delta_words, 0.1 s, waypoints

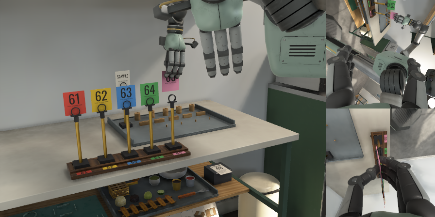R 24 213 1253, -11 98 -13, 41 -7 -91, 0, tips 0 -9 144, 23 4 147, 0 4 147, -23 6 145. L 100 32 634, 17 47 86, -9 -87 49, 126, tips 0 76 145, 23 -74 147, 0 -74 147, -23 -74 147. Base. Camera 527, -1 27 96, 100 3 0

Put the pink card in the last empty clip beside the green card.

R right 2 down 1 near 7 tipaway 0t500509495i500495498m500493497r500495498 L right 0 tipnear 1i500500500m500500500r500500500 B500500500
